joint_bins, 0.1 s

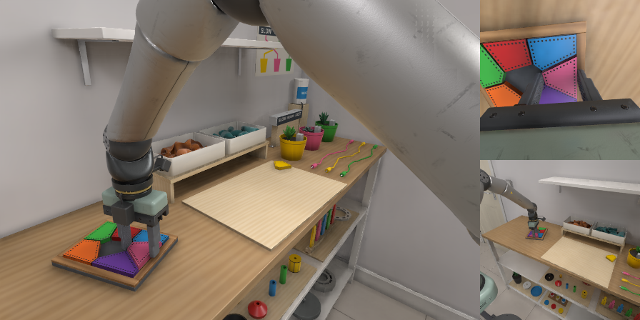R joints -22 46 -24 91 23 48 58, 609 54 33, 0 0 -100, -94 -35 0, 53. Torso joints 500. Base. Camera 178 301 401, 57 -74 -36, -79 -62 3

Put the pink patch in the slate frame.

128 128 128 128 128 128 128 117 128 128 128 128
